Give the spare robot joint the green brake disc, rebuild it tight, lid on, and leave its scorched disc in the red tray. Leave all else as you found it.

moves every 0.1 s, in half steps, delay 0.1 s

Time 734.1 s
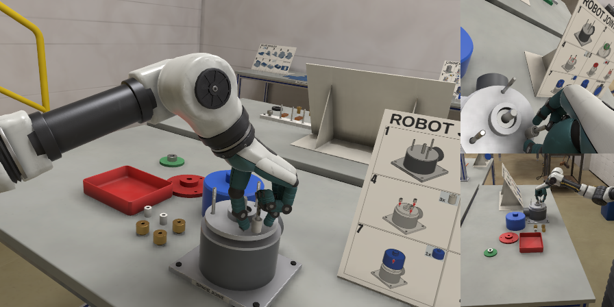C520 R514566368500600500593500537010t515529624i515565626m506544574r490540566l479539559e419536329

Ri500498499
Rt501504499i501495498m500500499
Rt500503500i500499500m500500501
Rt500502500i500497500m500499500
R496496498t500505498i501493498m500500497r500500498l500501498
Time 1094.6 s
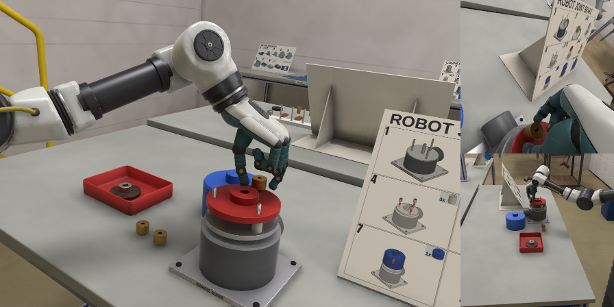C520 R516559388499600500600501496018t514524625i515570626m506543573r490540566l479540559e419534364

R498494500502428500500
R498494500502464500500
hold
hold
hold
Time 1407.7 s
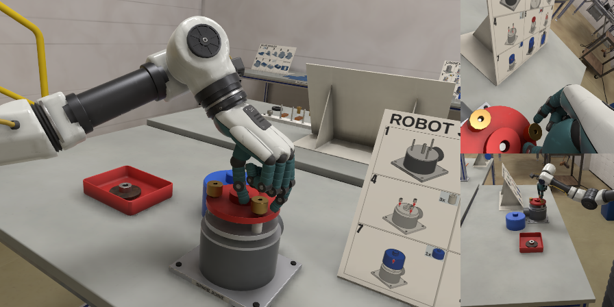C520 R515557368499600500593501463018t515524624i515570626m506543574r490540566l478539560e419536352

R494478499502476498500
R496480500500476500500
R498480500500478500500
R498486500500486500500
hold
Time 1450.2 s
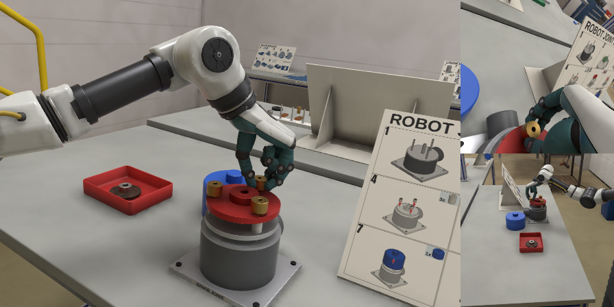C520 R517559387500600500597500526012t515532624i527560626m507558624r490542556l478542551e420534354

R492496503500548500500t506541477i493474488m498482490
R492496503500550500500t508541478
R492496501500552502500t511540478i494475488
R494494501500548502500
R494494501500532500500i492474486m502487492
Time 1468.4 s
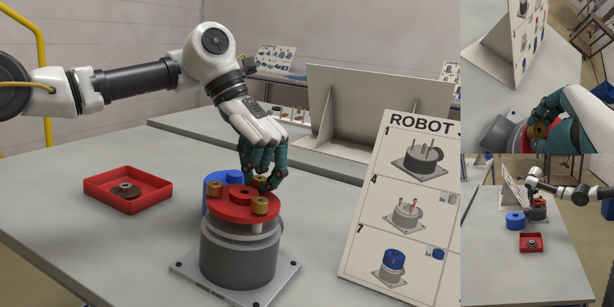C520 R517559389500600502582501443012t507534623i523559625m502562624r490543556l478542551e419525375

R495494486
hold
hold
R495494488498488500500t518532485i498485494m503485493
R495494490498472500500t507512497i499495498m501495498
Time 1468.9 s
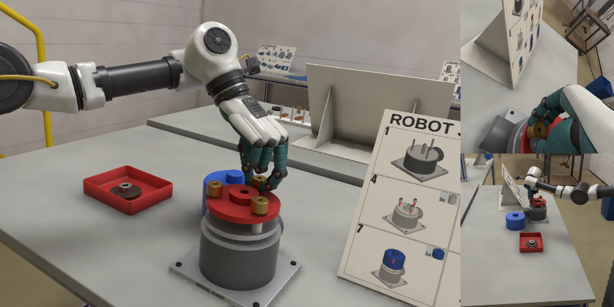C520 R517559389500600502580501440012t507534623i523559625m502563624r490543556l478542551e419522377

R495494490498464500500t499499500i500501500m499501500
R495494492500464500500t498497500i498503500m499503500
R495494494500476500500t498496499i499504500m499506500
Rt502490500i499509500m501510501r500499502l500499504
Rt506490500i500510500m503505501r500498506l500499503
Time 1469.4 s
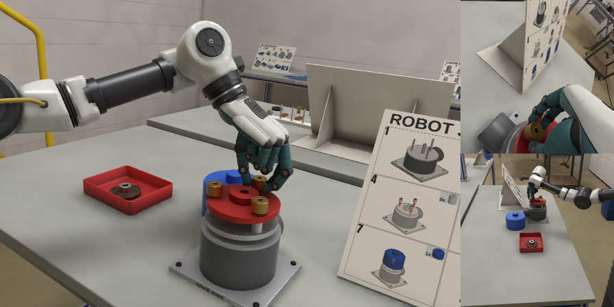C520 R516559388500600501593500462022t508529623i524564625m502567624r490543556l478542551e418530370

Rt506493501i500506500r500499505l501498506
Rt504499501i500501500m503500500l500500503
Rm502500500r500500502l500500503
Rt501502500r500500502l500500502
R496486498r500500502
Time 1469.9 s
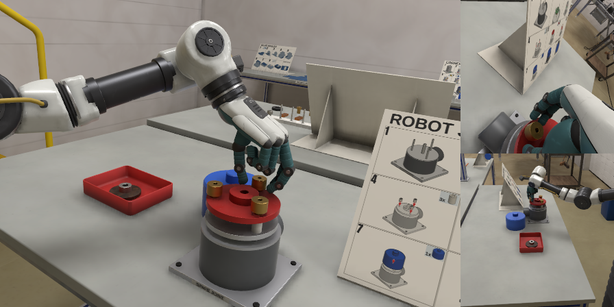C520 R516559388500600501593501462034t514522624i523571625m506571625r490541562l478540557e418530370

R496468498t501501500r500500502
R496456498500494500500r500500502l501500501
R492458497500484500500
R487472493500474500500r500499501
R487486493500466500500r500499501l500499501
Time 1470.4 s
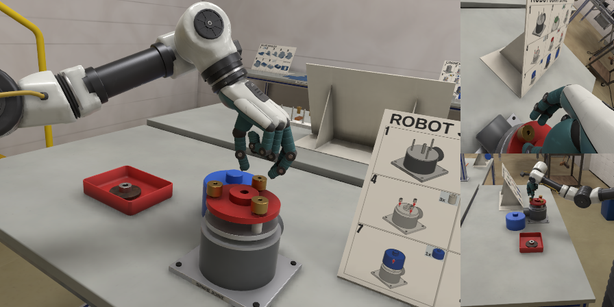C520 R516552388500600501595501469033t515523624i523571625m506571625r490541565l479540559e419529369

R487494493500462500500
R487494495500460500500
R485494493500460500500
R483494496500460500500
R483496494500460500500
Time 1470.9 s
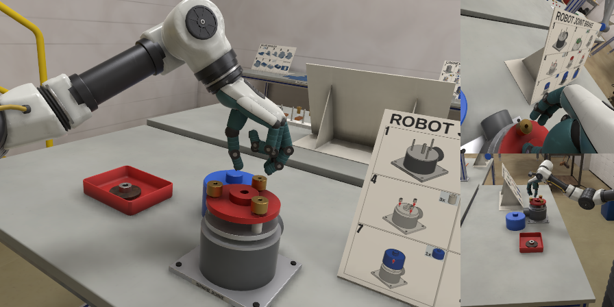C520 R513551387499600500600501502033t515523624i523571625m506571625r490540566l479539560e419534359

R483496494500460500500
R483494492502460500500
R483494492502460500500
R485494491502460500500
R485496493500460500500
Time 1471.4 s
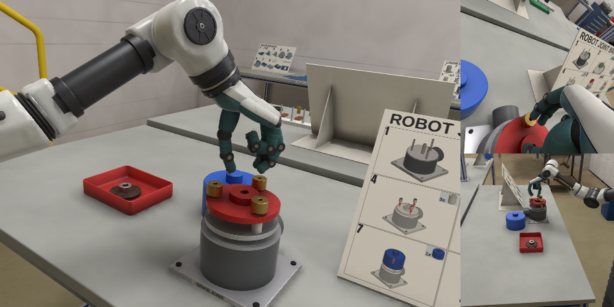C520 R509551385500600500593500536033t515523624i523571625m506571625r490540566l479539560e420536346

R485496493500460500500
R483496496500460500500
R483494494502460500500
R483494494502460500500
R485494493500460500500
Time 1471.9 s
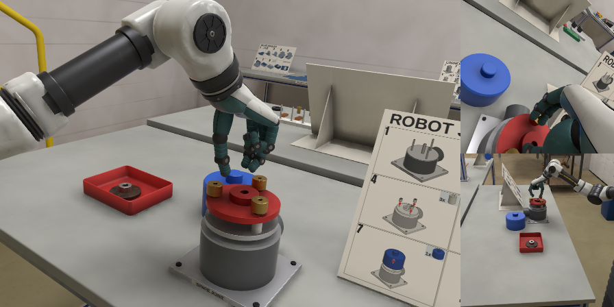C520 R506551384500600500576500566033t515523624i523571625m506571625r490540566l479539560e421533337

R485496495500460500500
R485496495500460500500
R485496495500460500500
R485496493500460500500
R485496493500460500500
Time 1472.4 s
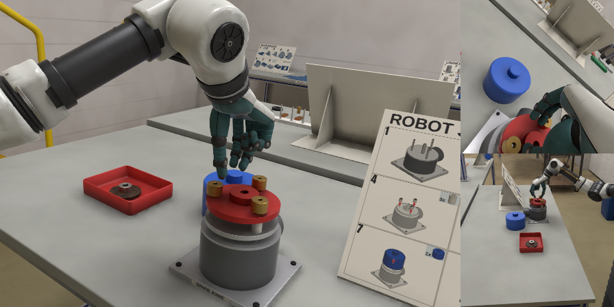C520 R503551383500600500548500588033t515523624i523571625m506571625r490540566l479539560e422529335

R483496494500460500500
R483496496500460500500
R483496494500460500500
R483496494500462500500
R483498492500462500500
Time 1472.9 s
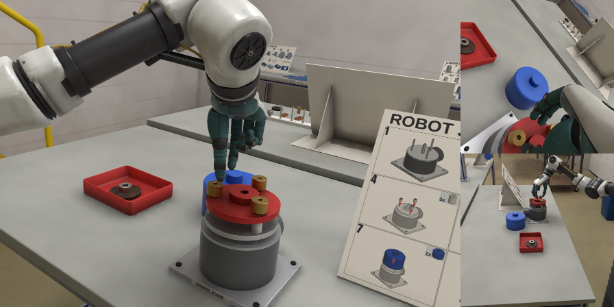C520 R500551381500600500516500599033t515523624i523571625m506571625r490540566l479539560e425524339

R483498494500460500500
R485504495500466500500
R488512497500476500500
R489516495498488500500
hold
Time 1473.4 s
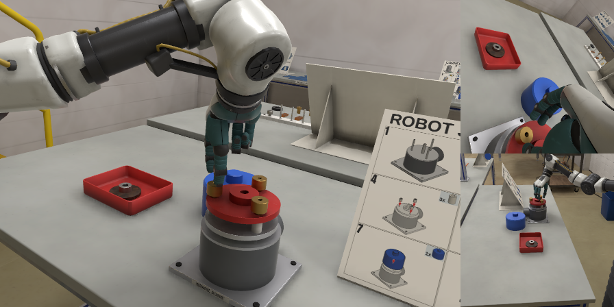C520 R498553380500600500488500599033t515523624i523571625m506571625r490540566l479539560e427517347

hold
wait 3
R494498501
R494502499
R494506499
R492510499
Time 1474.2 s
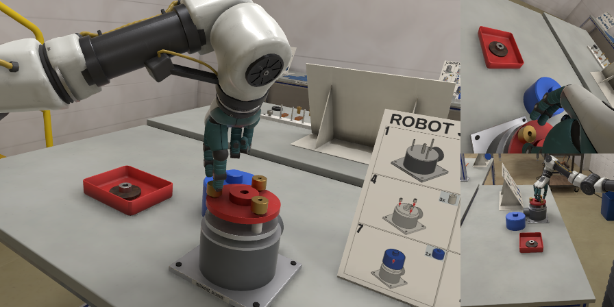C520 R497555380500600499488501599033t515523624i523571625m506571625r490540566l479539560e427517348

R492510499
R494510499
R494508499
R492508499
R492506499
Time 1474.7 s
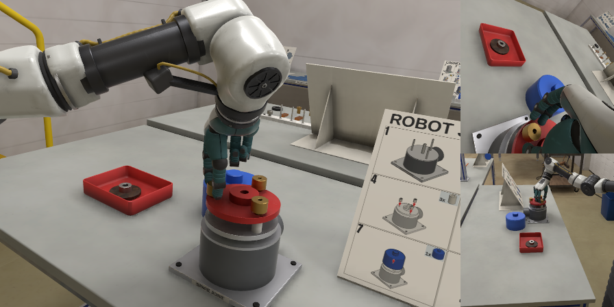C520 R497558380500600499488501599033t515523624i523571625m506571625r490540566l479539560e426519347

hold
hold
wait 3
R492496499
R490494499
hold
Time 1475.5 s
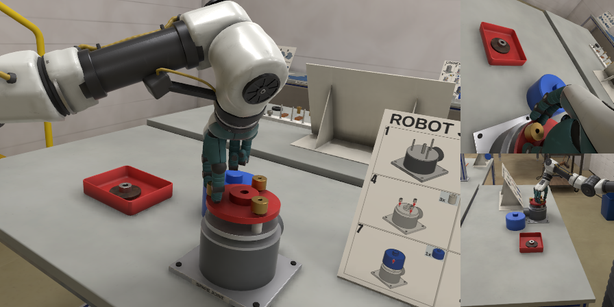C520 R497559380500600499488501599033t515523624i523571625m506571625r490540566l479539560e426520347

hold
hold
R496496500t500505500i500496500m500495500
hold
Rt500505500i500496500m500495500
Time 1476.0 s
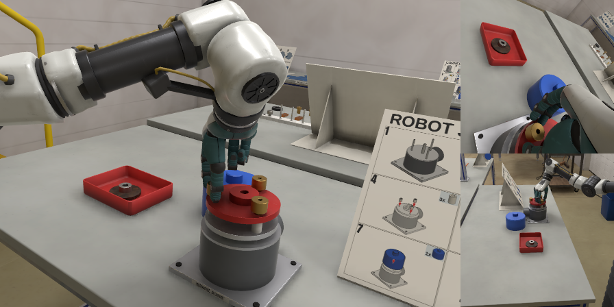C520 R497559379500600499488501599029t515525624i523569625m506568625r490540566l479539560e426520346

R496496498t500504500i500496500m500496500
Rt500501500i501500500m500499500
Rt500505498i500499499m500499499r500500499l500501499
Rt501509497i500497499m500497498r500500497l501500497
Rt501510497l501500497
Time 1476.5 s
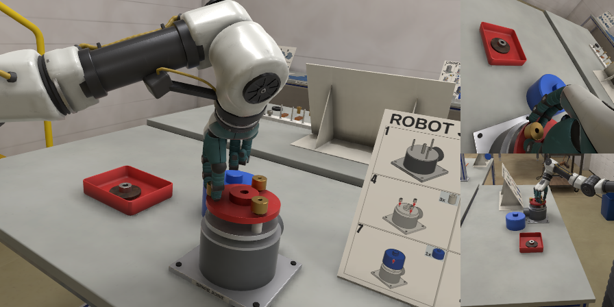C520 R497559379500600499488501599021t515529624i524565625m506564625r490540566l479539559e426519347

Ri499497500m500497499r500500497l501500497
R492494501i499497499r500500497l501500497
Rt500509498
Ri500497499m500497500r500500497l500500498
Rt502519494i499492498m500493498l500501498
Rt504531486i498486495m499487494r500501498
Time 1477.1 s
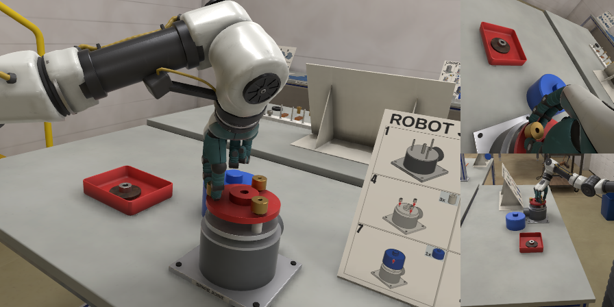C520 R497559379500600499488501599018t515530624i523564624m506563624r490540560l479539554e426520347

Rt505536483i498483494m499484492r500501498
Rt505537483i498483494l500501499
R494494501500510498500m500484493r500501498l500501499
R496494500500530498500l500501499
R496494500502546500500t505536482l500501499
R496494498502552500500r499501499
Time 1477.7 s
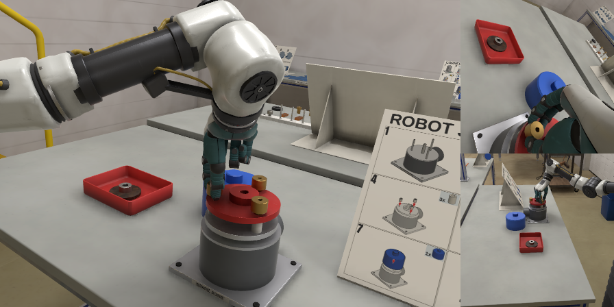C520 R497559379500600499496501600014t515532624i525562624m506561624r490541557l479541552e425523342

R496492500502554500500
R496492500500554500500
R498494500500554500500
R498494500500554498500
R500494500502552498500t511536482m499483491r500501499
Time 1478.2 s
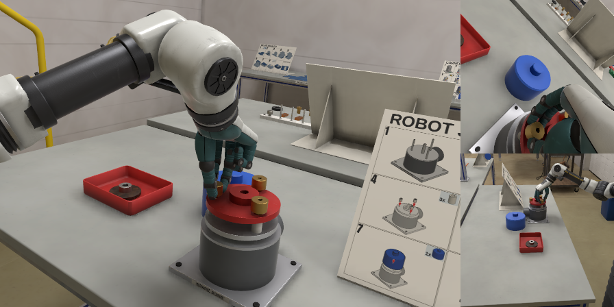C520 R497559379499600499540501592014t511533623i525561624m507562625r490542556l478542551e420530324

R500494500500554500500
R502494498500544500500
Rt514536482m498482491
hold
R498494498500502500500t516536482m497482491
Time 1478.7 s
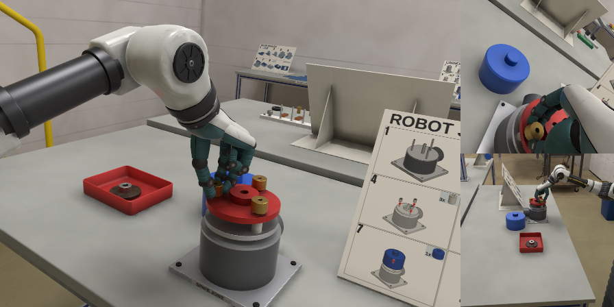C520 R498559380500600500570500572013t509533623i525560624m508562624r490543556l478542551e417531318

hold
hold
Rt507534483i496483494m498484493
Ri496481493m499490496
R495496507500496500500t504524489i497486495m500493497
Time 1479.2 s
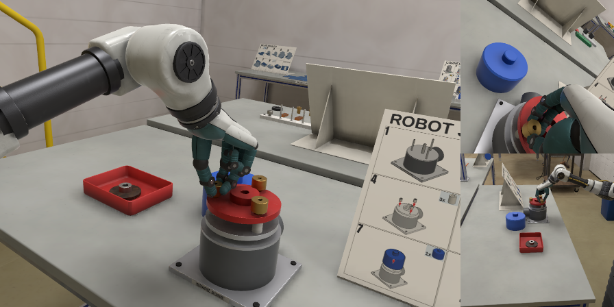C520 R498559378500600500570500571004t514538622i524561624m505553621r490543556l479542551e417531317

R494496505500474500500t503507498i500496499m502499499
R491496507500452500500t502498500i500502500m501502500
R491494507498436502500t501496500i500503500m501505500
R491494509498432502500t500493500i500504499m501508501r500500501
R491496511500428502500t500487501i500509500m501517503r500499502l500498504
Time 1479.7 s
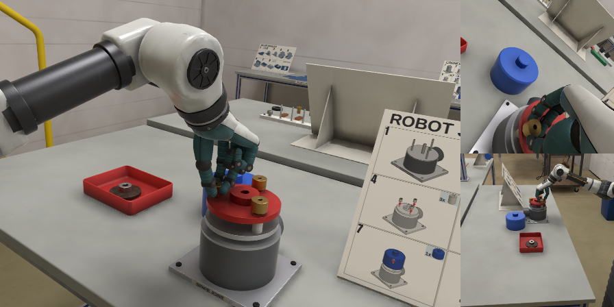C520 R498559378500600499550500587008t514536623i525564625m505553621r490543556l479542551e419530321

R489496509502430500500i499510499m502521504r500498506l500499503
R487496509502436500500i499507500m502524505r500499504l501498504
R487498507500444500500t501498501i499499500r500497504l500499504
R492496501500454500500i500497501m500501501r500500502l500500502
R494496501500472502500m499494500r500500502l500500502
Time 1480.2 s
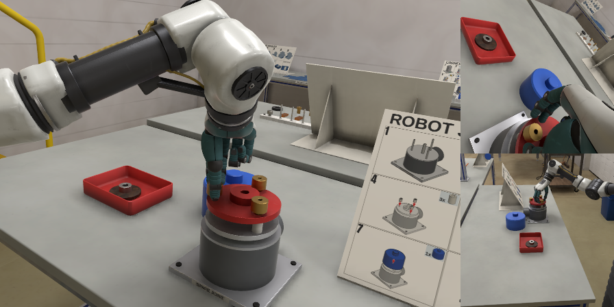C520 R497559380501600500498500600038t515523624i524574625m507577625r490541561l479539556e425524341

R494496499r500500502l500500502
R494496499498498500500r500500502
Rt500499500r500500502
Rr500500502l500500501
R492496499r500500502
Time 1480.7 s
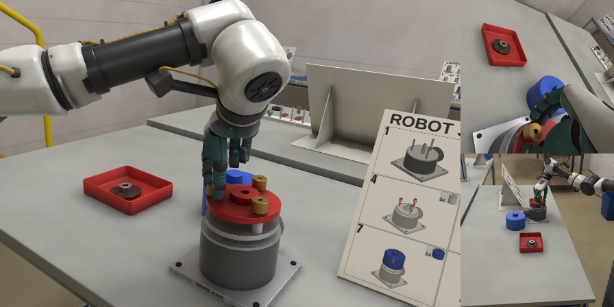C520 R497559380500600500486500599033t515523624i524571625m506571625r490540564l479539559e426518348

hold
hold
Rt500501500i500498500m500499500
Rt500505500i500495500m500495500
Ri500494500
R494494497t500505500i500494500m500495500
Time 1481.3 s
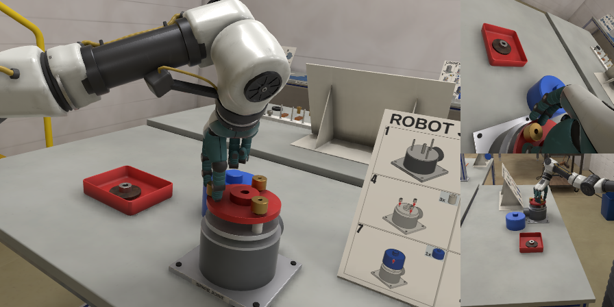C520 R497559380500600499486500599031t515524624i524569626m506570625r490540566l479539560e426518348

Rt500504500m500496500
Rt500504499m500499499r500500499
Rt500508498i499496499m500497499r500500497l500500498
Rt501511497i499494498m500496498l501500497
Rm500496499r500500497
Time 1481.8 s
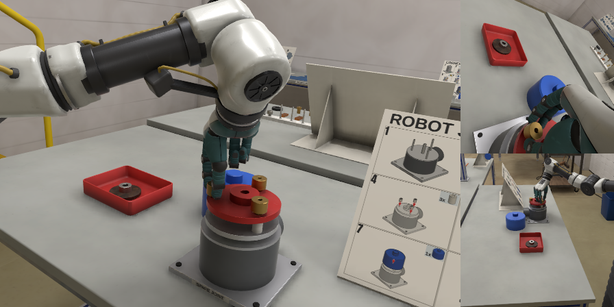C520 R497559379500600499486501599019t515530624i524563626m506564624r490540564l479539559e426518348

Ri499494498m500496499r500500497l501501497
hold
Rt501508498i499495499m500498500r500500497l500500498
Rt501507499i499496499m500499500r500501497l500500498
Rl500500498
Rr500501497l500501498
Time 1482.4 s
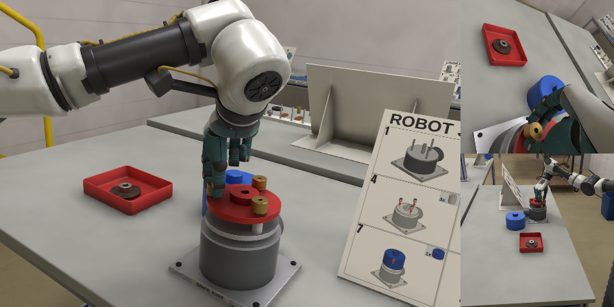C520 R497559379500600499486501599018t515530624i524563625m506563625r490541560l479540554e426518348

Rt501507498i500496499r500501498l500501498
hold
Rt501505498i500497499
Rt501509498i499495499m500497499r500500501l500500501
Rt502519494i498490497m500493497
Rt503529489i498485495m499488495
Rt504530488i498485494m499488494r500501499l500500499
Ri497484494m499487494
Rt505530488i497484494r500501498l500501499
R494496501500504500500m500488495l500501499
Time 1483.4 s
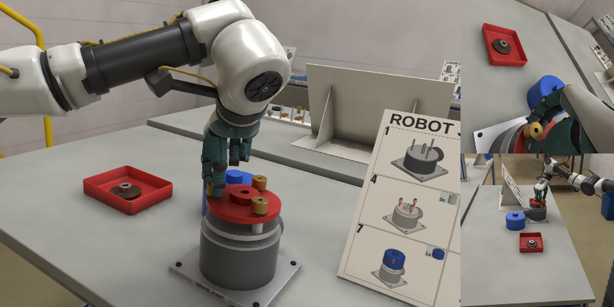C520 R497559379500600499486500599015t514531624i524562625m505561624r490543557l478541552e426518348

R494496499500520498500t505532486i497483494m500487495
R494496499500536498500t506536483i497481493m500485493
R494498499500548500500t507539480i496479492m500483492
R496498498502554500500t509541478i496478490m500481490
R496498498502558500500i496480491
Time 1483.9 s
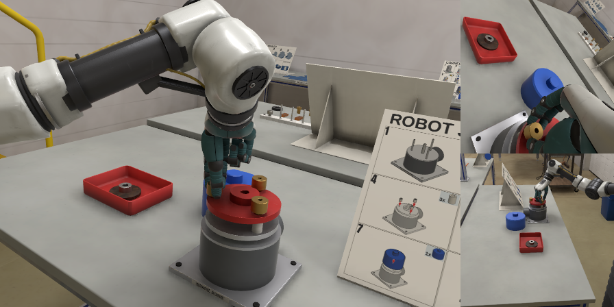C520 R497559379500600499506501600014t511532624i525560625m506561624r490543556l478542551e424526337

R496498498500560500500t513540478
R498498498500558500500t516540479m497479489
R496498500500558500500t518539479m497477488
R494496503502544500500
R496496502502524500500t519539479i492480491m503480490
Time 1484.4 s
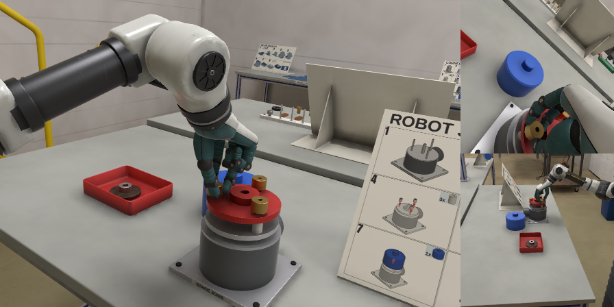C520 R497559379500600500552501585008t507536622i527558624m502560624r490543556l478542551e419530320

Rt508534481m503484492
hold
R495498509498500500500t508534481i491483493
Rt509534481
hold
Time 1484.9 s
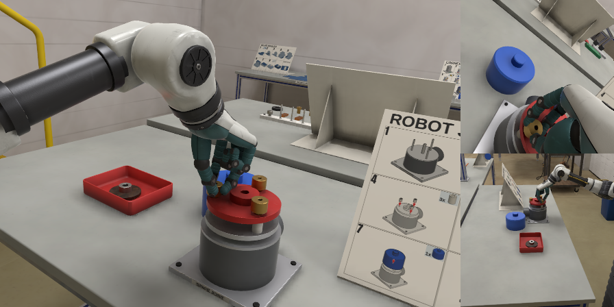C520 R497559379500600500561500579001t511540622i529555624m502555623r490543556l478542551e418530317

R498498502500500500500
hold
hold
hold
Ri491484492
Rt508524488i492489495m503490494r500499502l501499502
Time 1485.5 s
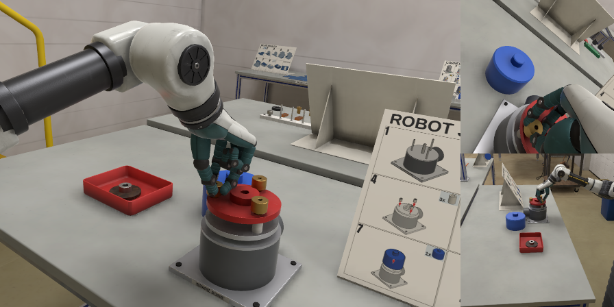C520 R497559378500600500562500579000t511540622i529555625m502556623r490543556l478542551e418529317

Rt505503499i495500499m503501499r500499505l500499504
Rt504485502i496510500m503512501r500498509l501497505
Rt503481503i497511500m502515502r500498508l500497506
Rt502480502i496508499m502517503r500499505l500499505
Rt501492501i498504500m503509502
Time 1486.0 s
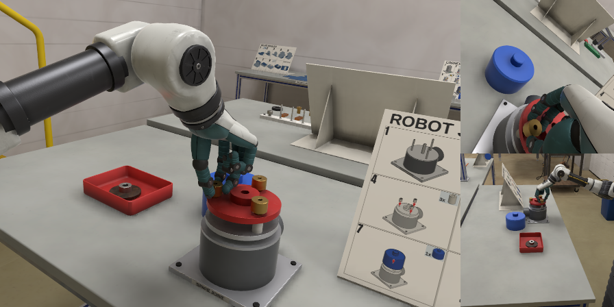C520 R498559379500600500562500579021t514530623i525567625m504564624r490540564l478539556e418530317

Rt500499500i499501500m502503501
R498496498500498500500m501499500
R496498502500488500500
R495498507500472500500
R495498507500456500500
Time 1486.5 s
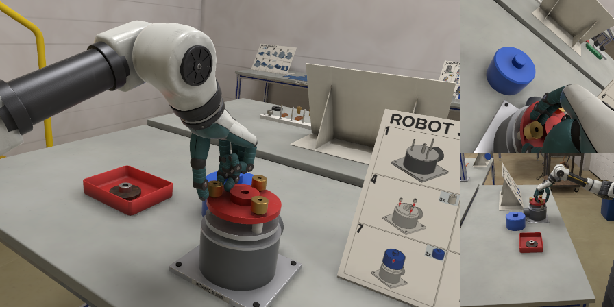C520 R497559379500600500559500580034t515522624i523571625m507572625r490540566l478539559e418530318

R496496502498444500500
R496496500498436500500
R496498500500434500500
R496498500500442500500
R498496500500448500500
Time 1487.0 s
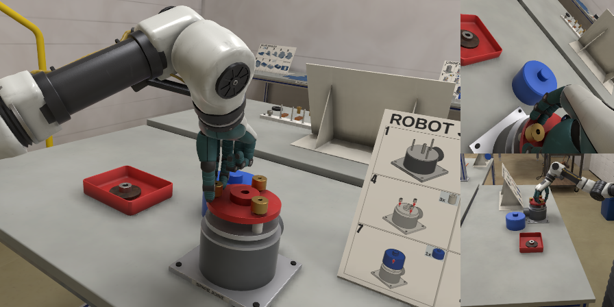C520 R497559380500600499516501599034t515523624i524571625m507572625r490540566l478539560e422528333

R496494500500456498500
R492494501500472498500
R492496499
R494496497498498500500
hold
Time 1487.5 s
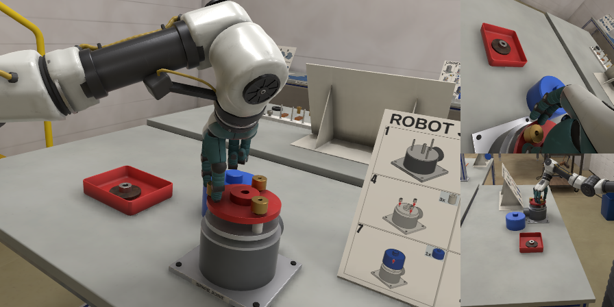C520 R497559380500600500486500599034t515523624i524571625m507572625r490540566l478539560e426519347

hold
hold
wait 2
R494496497
hold
hold
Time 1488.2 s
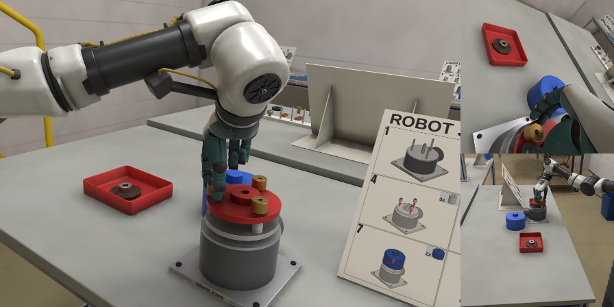C520 R497559380500600499485501599034t515523624i524571625m507572625r490540566l478539560e426518348

hold
R492496497t500504500i500495500m500495500
R491494495
Rt500504500i500495500m500495500
Rt500503500i500495500m500495500
Rt500503500
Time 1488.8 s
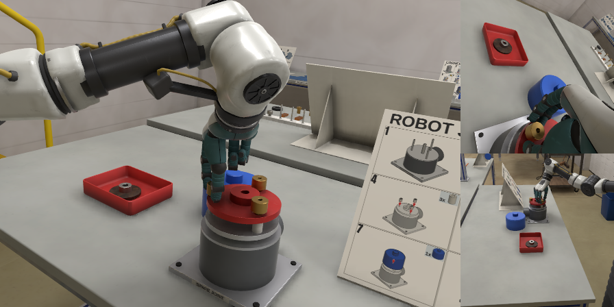C520 R497559379500600499486501599026t515526624i524566625m507567625r490540566l478539560e426519347

Rt500503500i500498500
R494496499t500501499i500499499m499498499
Rt500505499i500497499m499497499r500500498l501500498
Rt501509497i499495498m499495497r500500497
Rm500495498l501500497
Rt500509498i499495499m500494498r500500497
Rt501516496i499491498m500491497r500500497l500500498
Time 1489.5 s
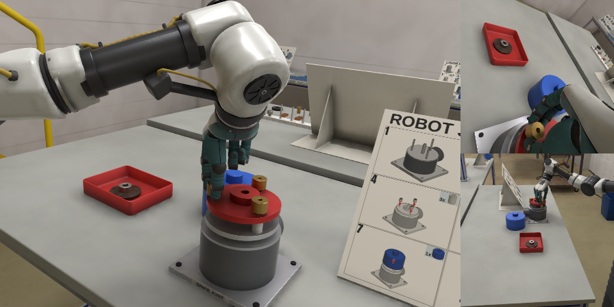C520 R497559379500600499486501599018t516530623i523562625m506563625r490540563l479540557e426519347

Rt502525491i498486496m499487495l500500498
R496496498500510498500t502526490i498486495m499487494r500500497l500500498
R496496498500528498500t502527490i498485495m500485494l500501498
R496494498500544500500t502529488i498484494m500485493r500501497l500501498
R496494498500554500500t503532486i497483494m499482492l500501498
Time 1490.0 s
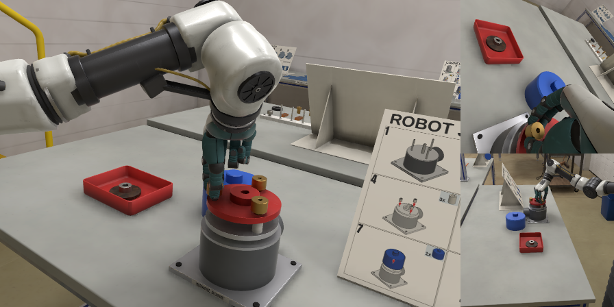C520 R497559379500600499497501600015t515531624i524561625m507562625r490540559l479540554e425523343

R496494498502558500500t505536483i496482493m498480490l500501498
R496494496502562498500t507537481i496483492m499479489r499501498
R498494498502562500500i496482492l500501499
R498494498500562500500t510535482m501479489
R496494498500558500500t512535483r500502499
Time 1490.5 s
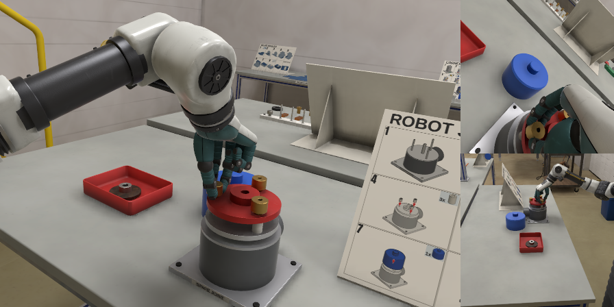C520 R497559379499600500545500589013t509533623i525559625m508563625r490542556l478542551e420530323

R496492498500538498500
Rt516535482m499477488
hold
R498492498500502500500
hold
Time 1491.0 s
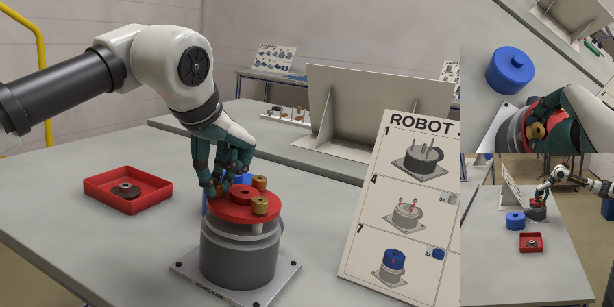C520 R497559380500600500563500578013t509533623i526558625m510563625r490543556l478542551e417530317

R494494497500512500500t516536481i494482491
R496494496498530500500
R496492496498546500500t518536481i495481491
R494492501500552500500
R492492501500542500500
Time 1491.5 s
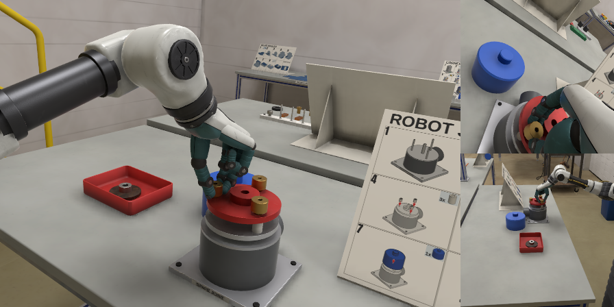C520 R498559379500600500578500562013t510534623i526561625m511562625r490543556l478542551e417531317

R490492503500522500500t516535481i493478490m494477488
Rt506533483i492480493m495483492
Rt507533483
Ri495477490
R496496500m497484491
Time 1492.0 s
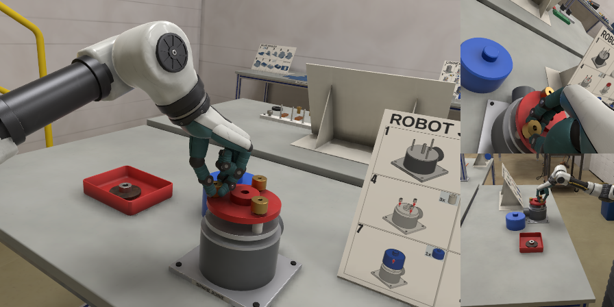C520 R498559378500600500587500550003t512539622i527559626m508554624r490544555l478542551e416534318

Rt508533482
Rt509533482i489480491
hold
hold
Rt511533482i489481491
R498496500500500500500
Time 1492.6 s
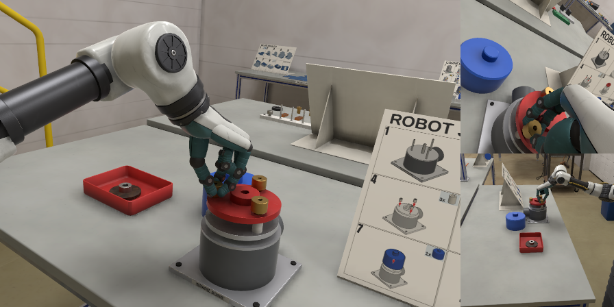C520 R498559379500600500586500550000t510539622i531556625m506553624r490544555l478542551e416534317

Rt512533482i490478490
hold
Rt510534482m499485491
Ri497473488
Rt507523487i499478490m499486492
